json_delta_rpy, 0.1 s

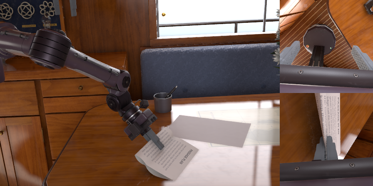R 382 -630 41, 20 -67 -71, 20 -68 70, 2. L 438 -73 448, 0 0 -100, 0 -100 0, 110. Camera -375 -1351 595, 65 69 -33, 71 -70 -5

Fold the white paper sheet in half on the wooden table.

{"right": {"position": {"x": -0.5, "y": 1.3, "z": -3.8}, "rotation": {"roll": 0.7, "pitch": 0.2, "yaw": 0.0}, "grip": 0.24}}
